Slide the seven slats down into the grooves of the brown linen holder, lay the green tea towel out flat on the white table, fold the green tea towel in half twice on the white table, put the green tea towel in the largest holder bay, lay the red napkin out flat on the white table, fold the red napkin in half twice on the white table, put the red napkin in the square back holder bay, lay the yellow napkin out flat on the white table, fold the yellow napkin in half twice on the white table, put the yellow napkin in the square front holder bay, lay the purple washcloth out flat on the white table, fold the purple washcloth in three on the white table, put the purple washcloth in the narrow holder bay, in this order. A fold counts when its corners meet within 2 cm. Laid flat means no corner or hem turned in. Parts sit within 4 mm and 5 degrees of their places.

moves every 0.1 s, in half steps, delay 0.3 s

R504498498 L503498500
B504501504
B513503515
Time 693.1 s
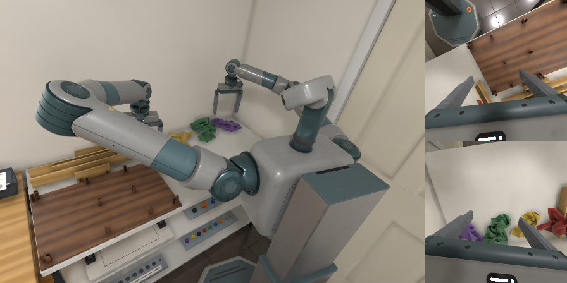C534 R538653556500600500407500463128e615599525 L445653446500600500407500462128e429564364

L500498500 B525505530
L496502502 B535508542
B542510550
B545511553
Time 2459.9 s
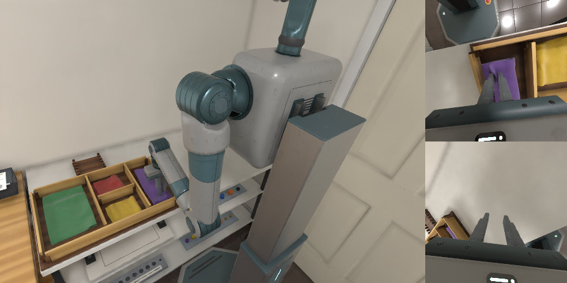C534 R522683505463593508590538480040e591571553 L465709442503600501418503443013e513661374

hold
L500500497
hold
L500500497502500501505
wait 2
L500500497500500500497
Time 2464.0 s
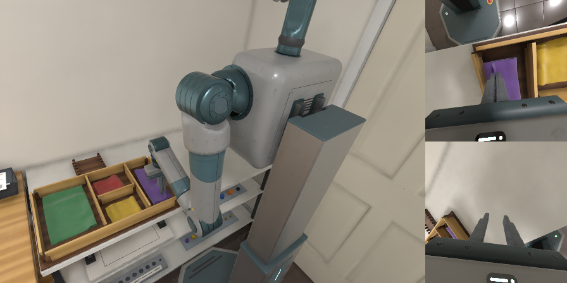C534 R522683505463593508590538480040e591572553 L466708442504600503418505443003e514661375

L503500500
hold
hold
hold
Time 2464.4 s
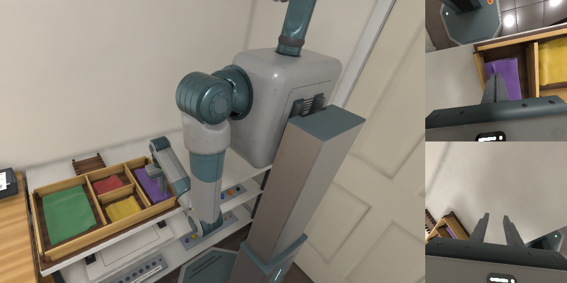C534 R522683505463593508590538480040e591572553 L467708443504600503418505443003e514661375

L501498498
hold
L503498500501500498500
hold
L502500501501498498500
L502500501501498498500
L503500502501498498500
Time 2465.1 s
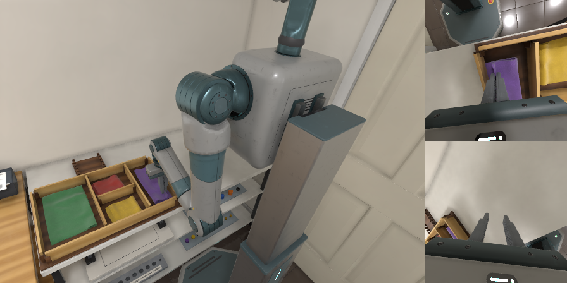C534 R522683505463593508590538480040e591572553 L468708443505600503418505443003e515661375

L503498502501498498500
L503498502501498498500
L503498502501498498500
L503500502501498498500
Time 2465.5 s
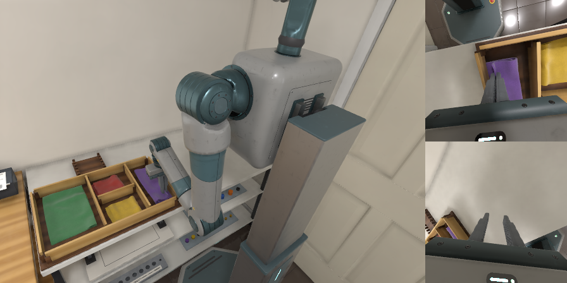C534 R522683505463593508590538480040e591572553 L468708443505600503418506443003e515661376

L502500501501498498500
L502498501501498498500
L502498501
hold
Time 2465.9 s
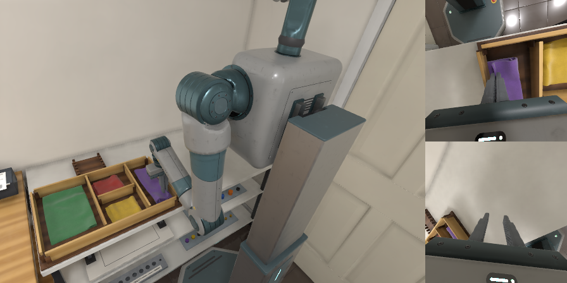C534 R522683505463593508590538480040e591572553 L468708444506600504419507442003e515661376

L503500500
hold
hold
hold
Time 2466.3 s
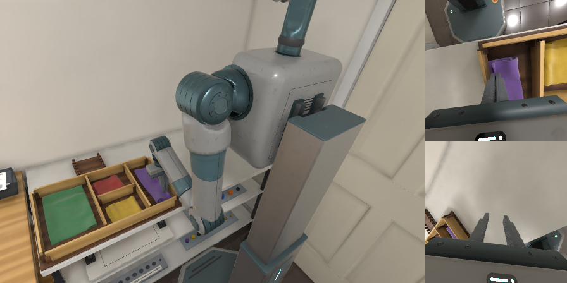C534 R522683505463593508590538480040e591572553 L469708445507600504420508441003e516661377

hold
L500498497
L498498496501498498515
L497498498501498498504
L497498498501500498493
L497498498
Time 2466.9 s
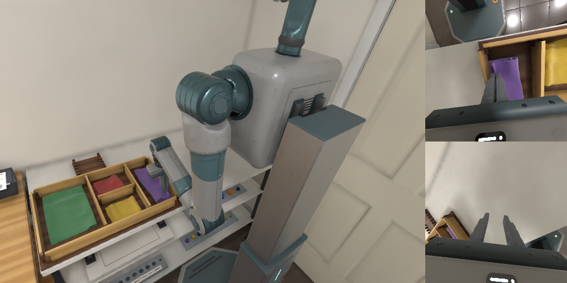C534 R522683505463593508590538480040e591572553 L469708445507600504420508441003e516661377

L496500495500500500504
L495500494
L495500494500500500503
hold
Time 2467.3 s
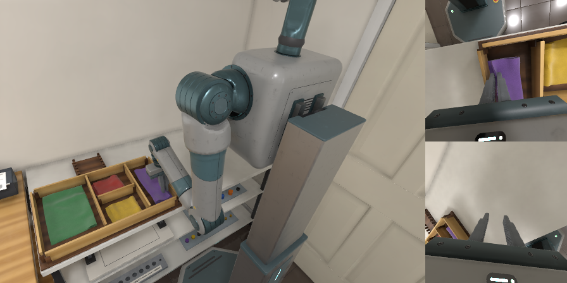C534 R522683505463593508590538480040e591572553 L468708445507600505420509441007e515661377

L496498495
L498494496
L498490496
L500488497
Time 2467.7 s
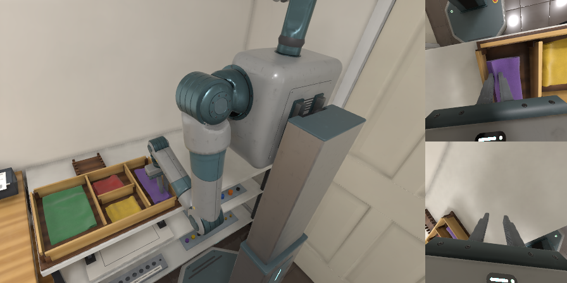C534 R522683505463593508590538480040e591572553 L468708444507600505420509441014e515661377

L500488497
L500488497
L500488497
L500488497502498501500
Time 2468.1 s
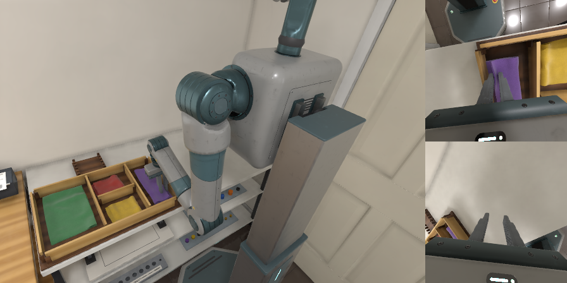C534 R522683505463593508590538480040e591572553 L467707444507600505420509441014e515661377

L500488497502498501503
L498488496
L498488496502500501493
L496488495503498502500
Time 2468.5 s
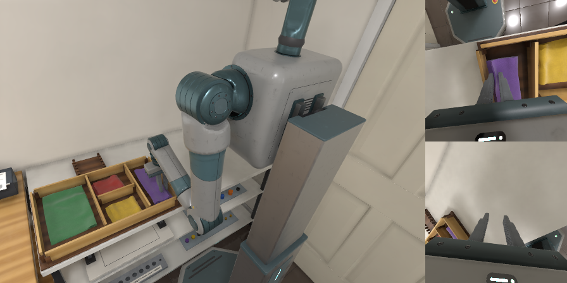C534 R522683505463593508590538480040e591572553 L467705444507600505420509441014e514661377

L495488494505498504500
L495488494505498504500
L495488494506498502500
L495490496
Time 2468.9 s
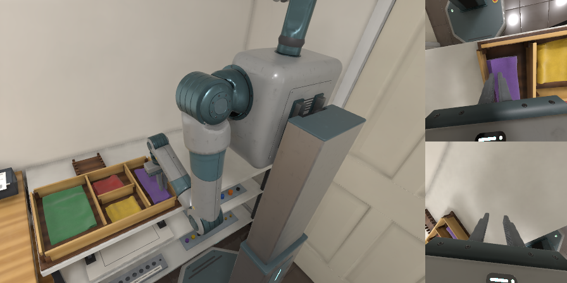C534 R522683505463593508590538480040e591572553 L467703444506600506420509440010e515661377

L498494496503500502503
L497496498502500501500
L500498497502500501495
hold
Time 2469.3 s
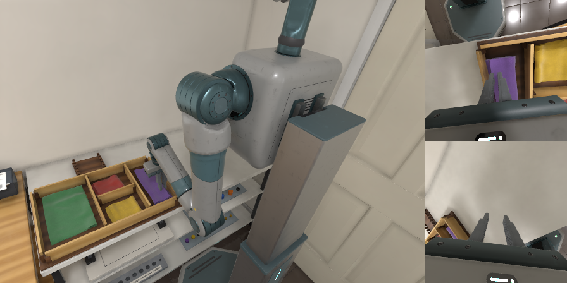C534 R522683505463593508590538480040e591572553 L466701443505600509421509439010e515661375

hold
hold
hold
hold
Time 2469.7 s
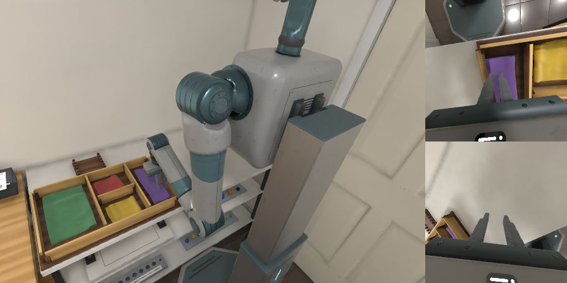C534 R522683505463593508590538480040e591572553 L466701443504599510421509439013e516661375

hold
L495498504
L489498512
L479498524498500499500
L472498534498500499503
L466498542498500499503
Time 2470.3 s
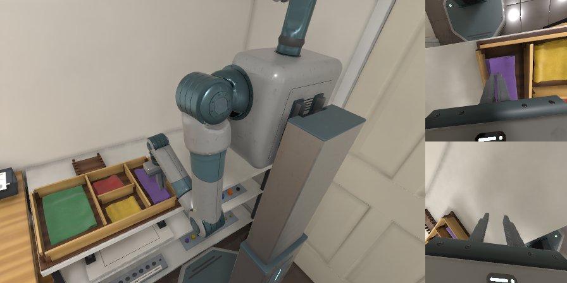C534 R522683505463593508590538480040e591572553 L466701443504599510421509439007e516661375

L460498545
L461496548500500500497
L460496550
L460496550
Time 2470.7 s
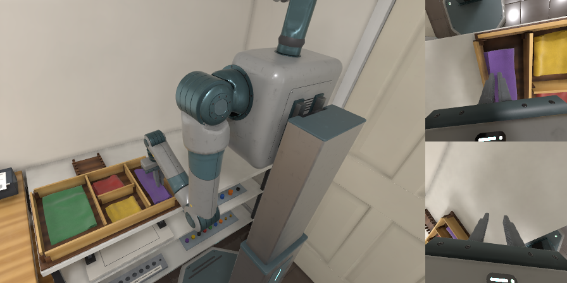C534 R522683505463593508590538480040e591572553 L462701447504599509421509439009e511661380

L458498548500500500495
L458498548
L458496548
L459496547
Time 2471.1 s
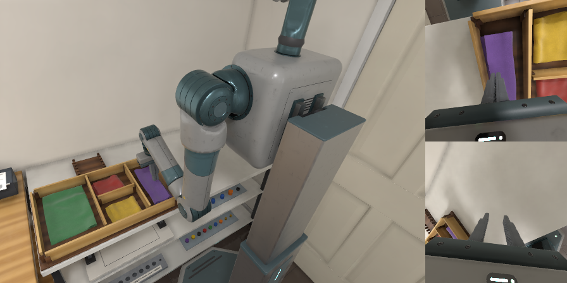C534 R522683505463593508590538480040e591572553 L455701456505600508421509439003e503661389

L459496547
L460496545500500500500
L463496545
L470496535
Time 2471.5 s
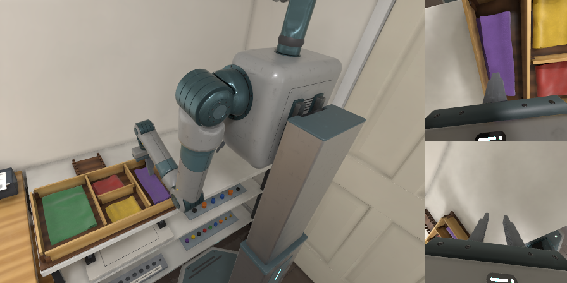C534 R522683505463593508590538480040e591572553 L447701465505600508421509439000e496659397

L479496524
L489496512
L495498504
hold
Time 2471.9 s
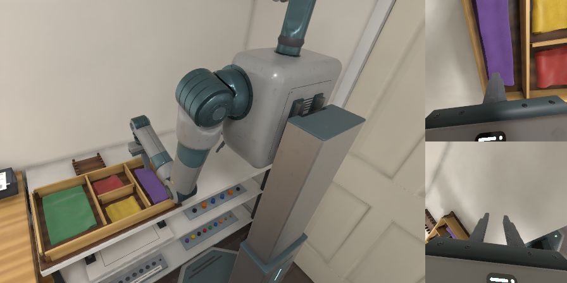C534 R522683505463593508590538480040e591572553 L441700473505600508421509439000e490656404

hold
hold
L499500502
L499502504
L498504509498500499500
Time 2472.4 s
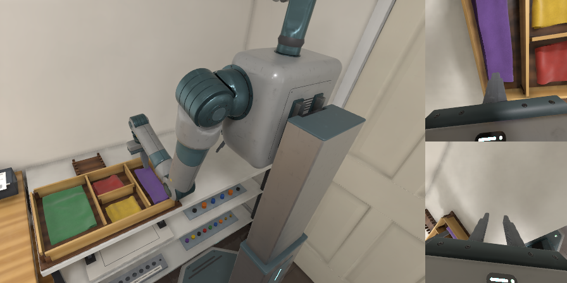C534 R522683505463593508590538480040e591572553 L440700474505600508421509439000e489656406

L499506512497500500500
L499510514
L499510514496500502500
L499510517
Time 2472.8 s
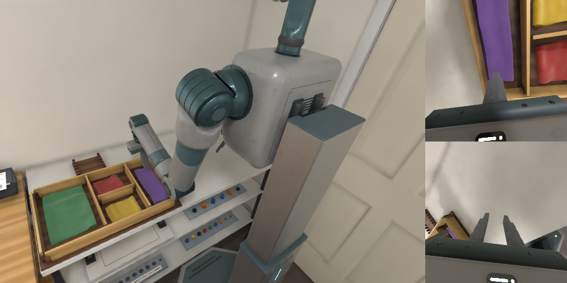C534 R522683505463593508590538480040e591572553 L439701475505600508421509439000e488656406

L498510516496500502500
L498510516
L497510513497500500500
L500510510
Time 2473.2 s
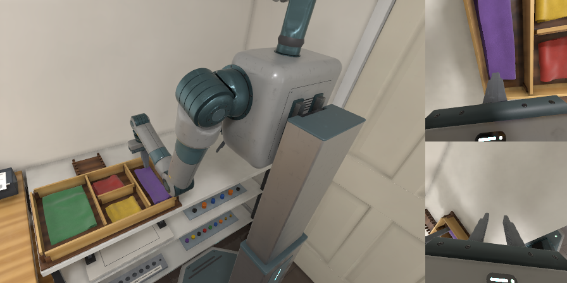C534 R522683505463593508590538480040e591572553 L439703479505600505421507439000e487655409

L501510508
L504508505
L502508504
L502508504
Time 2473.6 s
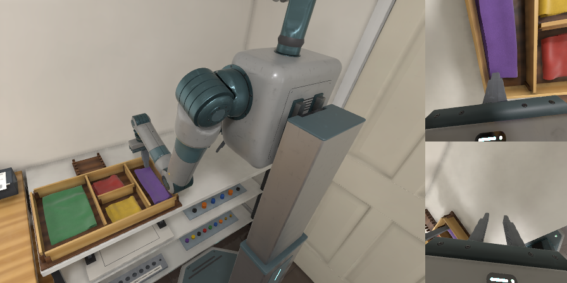C534 R522683505463593508590538480040e591572553 L439705481504600503421506439000e486653411

L503508502
L503508502
L502508501
L501508498
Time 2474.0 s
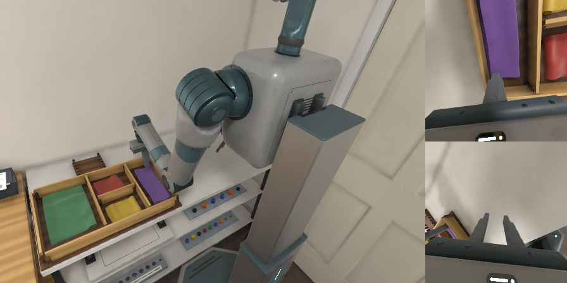C534 R522683505463593508590538480040e591572553 L439707482504600503421506439000e486653412

L501508498
L501506498
L500506497
L500504497
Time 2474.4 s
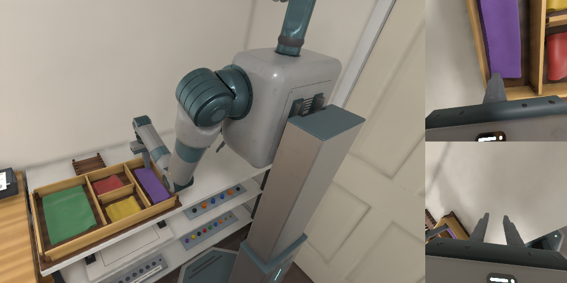C534 R522683505463593508590538480040e591572553 L439708483504600503421506439000e487653412

L498504496
L496502495
L495500494
L495500494
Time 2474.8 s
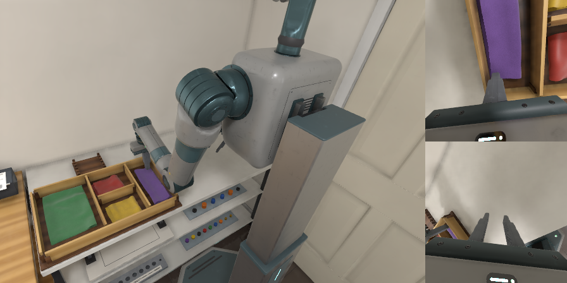C534 R522683505463593508590538480040e591572553 L439709483504600503421506439000e487653412

L495500494
L495500494
hold
L496496495
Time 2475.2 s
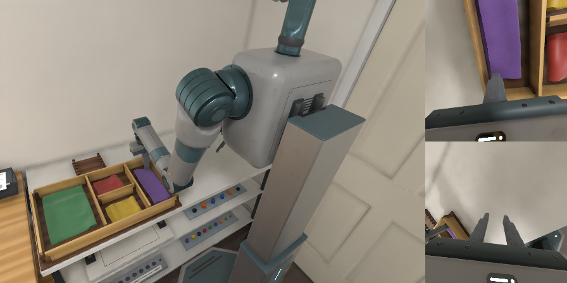C534 R522683505463593508590538480040e591572553 L439710482504600504421506439000e486653412

L498494496
L498492499
L498492499
L500490500
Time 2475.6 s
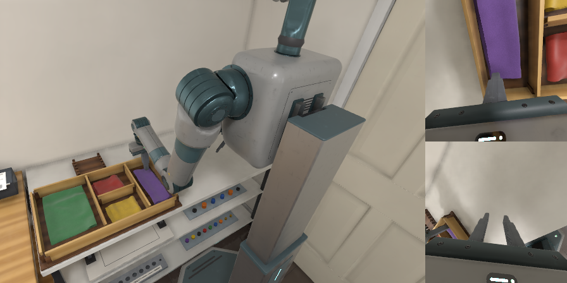C534 R522683505463593508590538480040e591572553 L438710482505600504421506439000e486653411

hold
L502494501
L502496504
L504496505
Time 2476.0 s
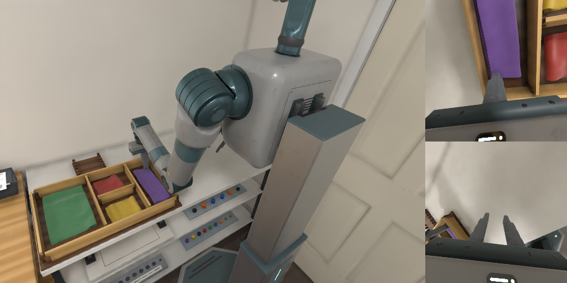C534 R522683505463593508590538480040e591572553 L438708482504600503421506439000e486653411

L505498506
L505500506
L505500506
L503502502
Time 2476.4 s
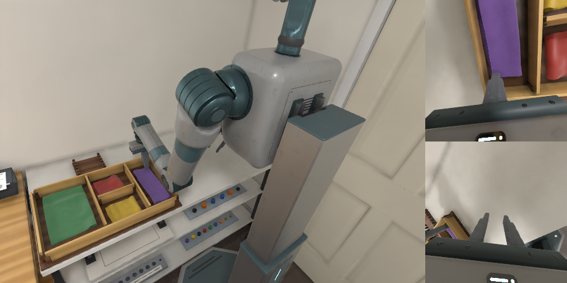C534 R522683505463593508590538480040e591572553 L438708483504600503421506439000e486653412

L502502501
L501504498
L501504498
L501506498
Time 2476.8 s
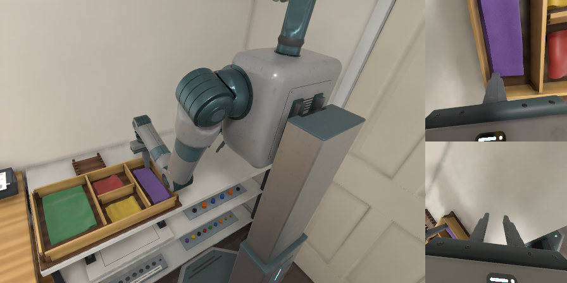C534 R522683505463593508590538480040e591572553 L439708484504600503421506439000e486653413

L501506498
L501506498
L501504498
L500504497
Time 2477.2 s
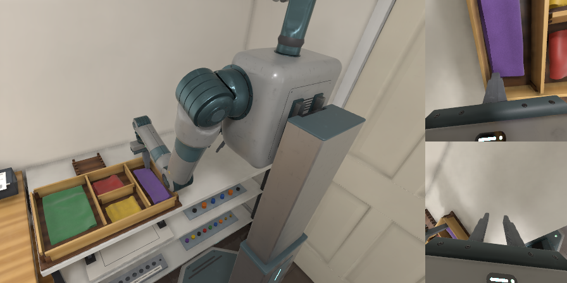C534 R522683505463593508590538480040e591572553 L439709484504600503421506439000e486653413

hold
hold
hold
hold
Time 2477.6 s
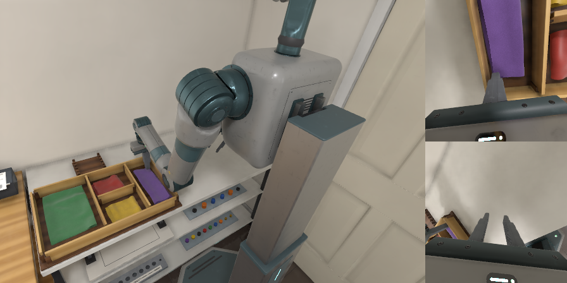C534 R522683505463593508590538480040e591572553 L439710484504600503421506439000e486653413

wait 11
L500498497
L500494497
L500490497499500502500
L500488497
L501486498
L501486498
L500486497498500499500
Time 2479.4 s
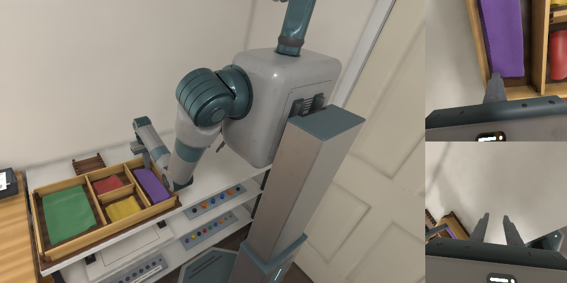C534 R522683505463593508590538480040e591572553 L439710484504600503421506439000e486653413

L499486494
L499486492
L500484487
L499484482503500500500
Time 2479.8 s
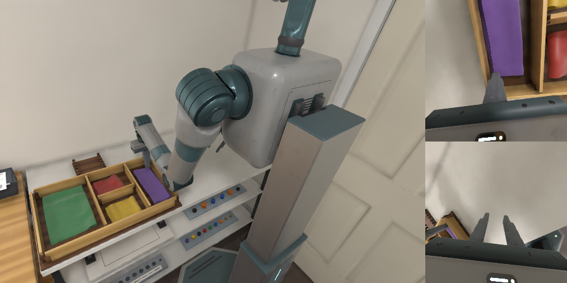C534 R522683505463593508590538480040e591572553 L439708484504600503421505439000e486653413

L497484478
L497484475503500500500
L497484475504502498500
L497484475
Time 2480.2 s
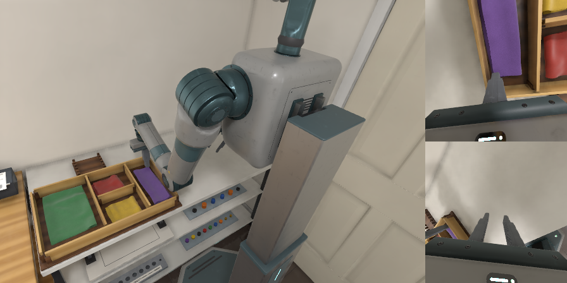C534 R522683506463593508590538480040e591572553 L439706483504600502421505439000e486653413

L495486474504500498500
L495486474
L497486475503500500500
L498484476503500500500
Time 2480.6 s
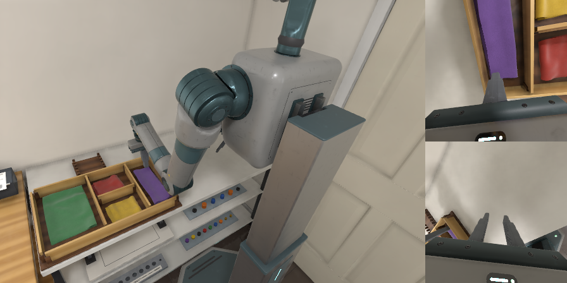C534 R522683505463593508590538480040e591572553 L438703479505600505421507440000e486654409

L497488480503500500500
L498492486503500500500
L499496492
hold
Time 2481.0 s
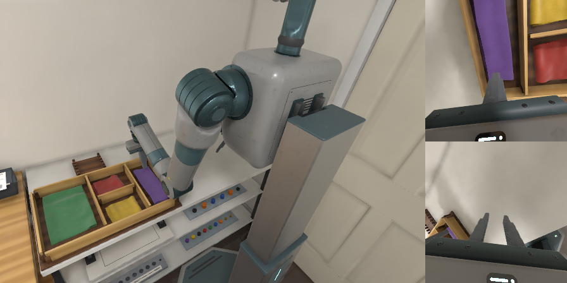C534 R522683505463593508590538480040e591572553 L438701475505600506421508440000e487655406

hold
hold
L504496491
L511494483502500501514
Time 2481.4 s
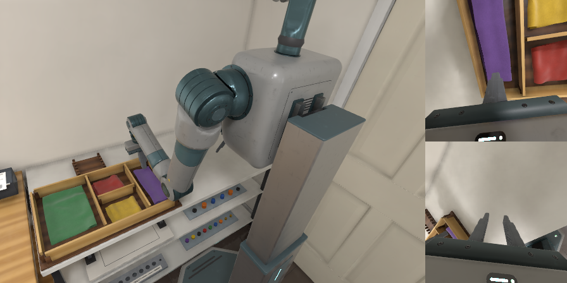C534 R522683505463593508590538480040e591572553 L438700473505600508421509440000e487656405

L520492470505500504506
L528490461505500506496
L534488453507498508500e548516454
L537486448507498508507e552516449
L538488446507500508500e554514446
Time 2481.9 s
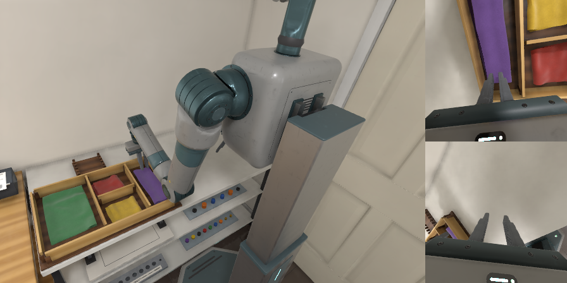C534 R522683506463593508590538480040e591572553 L439699471505600508421509440013e488657403

L538488444507500508500e549512442
L538488446507500508500
L538486446507498508504
L538486446507500508500
